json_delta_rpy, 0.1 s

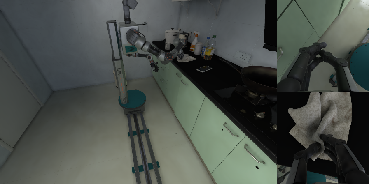R 680 -49 829, 41 11 -91, 27 -96 0, 4, tips 0 -14 146, 23 1 147, 0 7 148, -23 4 147. L 429 161 574, 37 -33 -87, -81 -57 -13, 0, tips 0 -1 141, 23 0 145, 0 -11 150, -23 1 145. Base. Camera -67 -1383 1422, 10 79 -61, 98 -17 -6

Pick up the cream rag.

{"right": {"position": {"x": 0.7, "y": 0.1, "z": 15.8}, "grip": 0.00, "thumb": {"thumb_x": 0.0, "thumb_y": 5.7, "thumb_z": -2.1}, "index": {"index_x": 0.0, "index_y": -2.3, "index_z": -0.8}, "middle": {"middle_x": 0.0, "middle_y": -1.8, "middle_z": -1.3}, "ring": {"ring_x": 0.0, "ring_y": 1.8, "ring_z": -0.9}}}
